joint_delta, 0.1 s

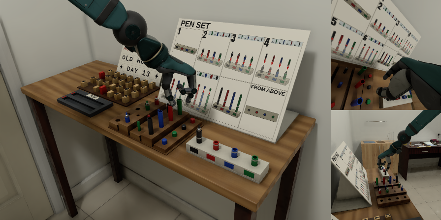R joints 12 34 102 7 0, 658 -114 915, 0 -1 -100, 98 -20 1, 16, tips 15 25 124, 16 68 126, 6 43 74. Torso joints 605. Camera 322 -692 1257, 39 78 -48, 88 -48 -7

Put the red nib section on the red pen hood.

R450490516497502499t500501500i500500500m500500500
